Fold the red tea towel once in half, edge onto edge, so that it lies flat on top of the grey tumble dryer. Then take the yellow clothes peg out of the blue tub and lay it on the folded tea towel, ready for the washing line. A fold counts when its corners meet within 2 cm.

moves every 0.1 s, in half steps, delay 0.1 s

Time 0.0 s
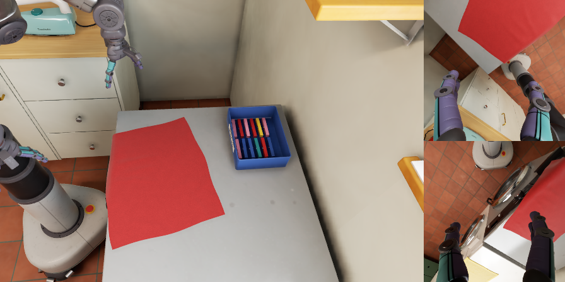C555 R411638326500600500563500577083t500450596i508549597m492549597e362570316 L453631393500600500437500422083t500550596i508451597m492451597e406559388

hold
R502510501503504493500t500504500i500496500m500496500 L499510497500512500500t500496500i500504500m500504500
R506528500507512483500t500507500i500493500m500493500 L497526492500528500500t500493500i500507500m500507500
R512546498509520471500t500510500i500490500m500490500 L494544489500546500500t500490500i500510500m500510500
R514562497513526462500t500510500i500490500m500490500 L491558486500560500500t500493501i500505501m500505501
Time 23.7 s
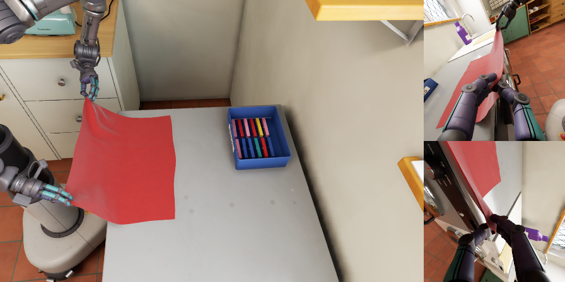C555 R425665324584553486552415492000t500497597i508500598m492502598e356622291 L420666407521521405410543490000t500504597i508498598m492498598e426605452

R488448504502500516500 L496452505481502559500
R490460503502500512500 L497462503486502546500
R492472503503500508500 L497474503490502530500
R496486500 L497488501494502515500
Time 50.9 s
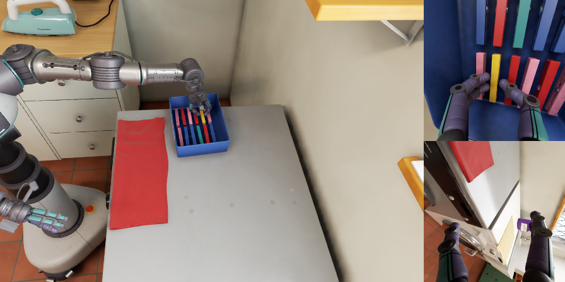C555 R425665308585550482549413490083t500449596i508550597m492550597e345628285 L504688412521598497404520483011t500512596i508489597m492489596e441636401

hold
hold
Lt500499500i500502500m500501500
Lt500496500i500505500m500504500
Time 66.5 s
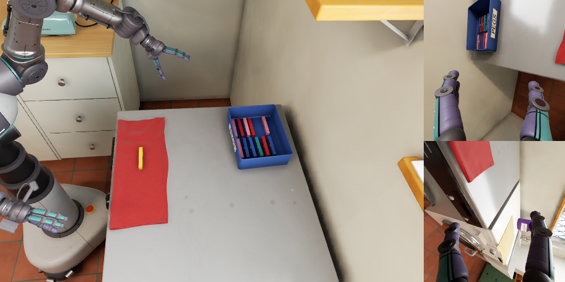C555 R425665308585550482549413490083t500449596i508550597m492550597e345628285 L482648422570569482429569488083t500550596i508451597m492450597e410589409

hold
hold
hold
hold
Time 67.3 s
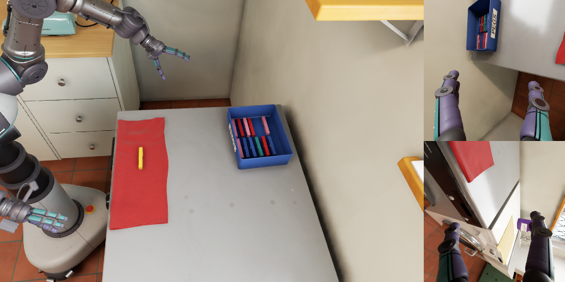C555 R425665308585550482549413490083t500449596i508550597m492550597e345628285 L482649422570569482429569488083t500550596i508451597m492450597e410589409

hold
hold
hold
hold
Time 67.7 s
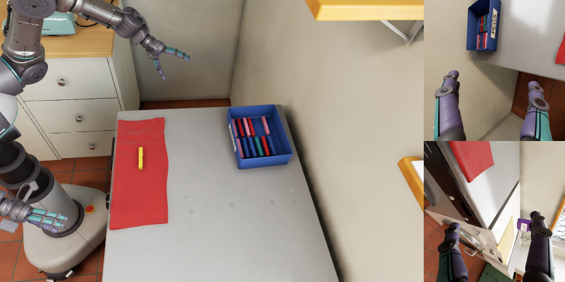C555 R425665308585550482549413490083t500449596i508550597m492550597e345628285 L482649422570569482429569488083t500550596i508451597m492450597e410589409

done
